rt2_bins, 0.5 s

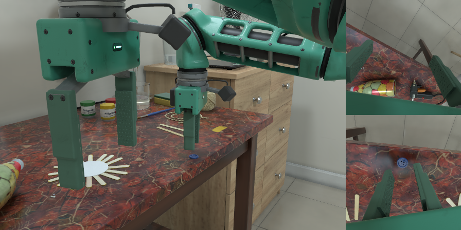R 401 -323 27, 0 0 -100, -5 100 0, 35. L 401 40 155, 0 0 -100, 0 100 0, 104. Camera 223 327 289, 31 -91 -27, -95 -32 -1

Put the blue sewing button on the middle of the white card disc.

0 126 127 123 128 128 128 170 128 128 128 128 128 128 0
